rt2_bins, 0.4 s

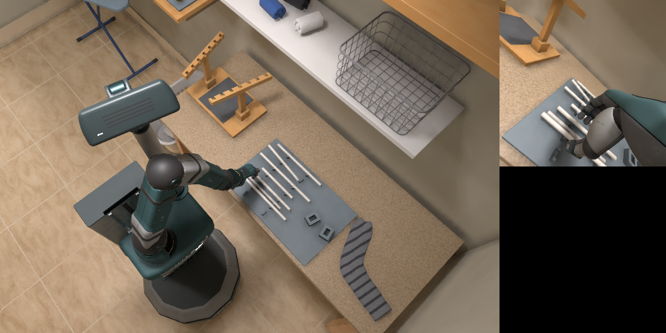R 47 424 117, 0 0 -100, 0 100 0, 42, tips 15 18 124, 22 75 125, 4 75 125. Base. Camera 516 81 1531, -32 25 -91, 66 75 -3

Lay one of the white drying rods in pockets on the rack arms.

0 128 128 128 128 128 128 142 128 128 128 128 128 128 128 128 128 174 128 128
